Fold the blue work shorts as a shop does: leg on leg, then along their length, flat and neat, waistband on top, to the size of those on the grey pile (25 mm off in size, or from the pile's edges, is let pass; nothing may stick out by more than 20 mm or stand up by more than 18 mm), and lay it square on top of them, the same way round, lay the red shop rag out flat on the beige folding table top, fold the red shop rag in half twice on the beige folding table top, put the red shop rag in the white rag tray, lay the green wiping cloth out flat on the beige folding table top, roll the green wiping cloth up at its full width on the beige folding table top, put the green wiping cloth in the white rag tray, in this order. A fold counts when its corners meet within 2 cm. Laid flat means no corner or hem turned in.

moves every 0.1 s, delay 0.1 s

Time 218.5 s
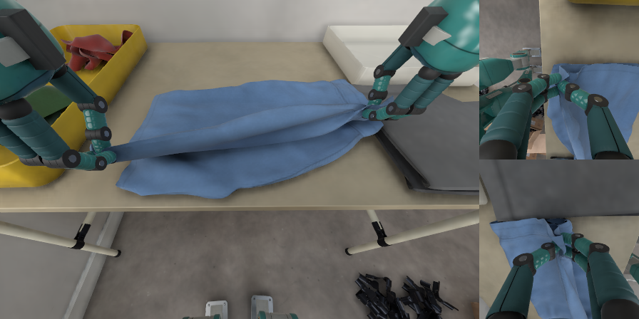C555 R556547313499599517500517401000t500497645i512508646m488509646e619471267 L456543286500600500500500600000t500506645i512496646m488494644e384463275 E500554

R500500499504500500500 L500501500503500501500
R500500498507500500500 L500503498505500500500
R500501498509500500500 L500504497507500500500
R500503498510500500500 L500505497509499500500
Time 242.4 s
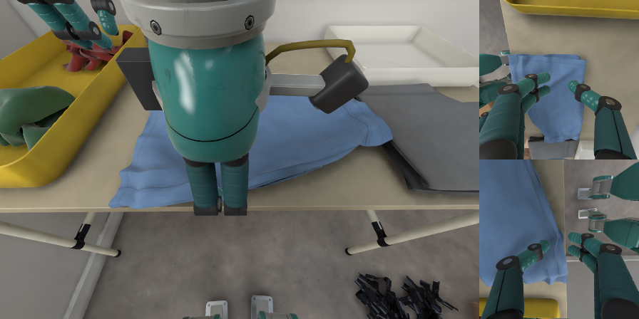C555 R496544279500600504500504400027t500477645i512522646m488521646e568483292 L456521316500600500499500600027t500522645i512479646m488479647e405423279 E500554

R518489505499501500500
R521490506
R523490508499500500500
R526492510498500500500
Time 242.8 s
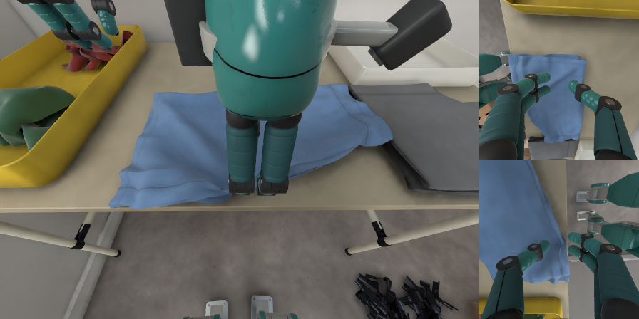C555 R503539281499600503500503400027t500477645i512522646m488521646e577479292 L456521316500600500499500600027t500522645i512479646m488479647e405423279 E500554

R528494510
R530496511499500500500
R529496512
R524497511499500499500
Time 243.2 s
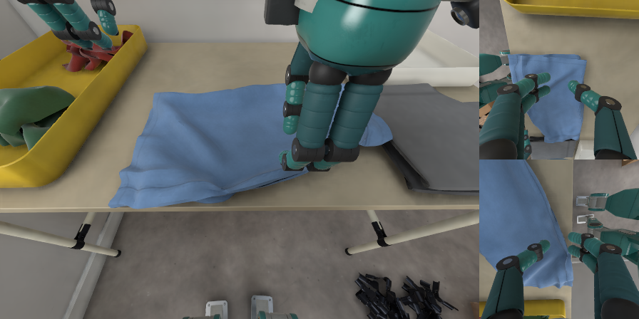C554 R517534282499600501500501400027t500477645i512522646m488521646e592474284 L458519312500600500499500600027t500522645i512479646m488479647e407421274 E500554

R518499509
R510500505
hold
hold
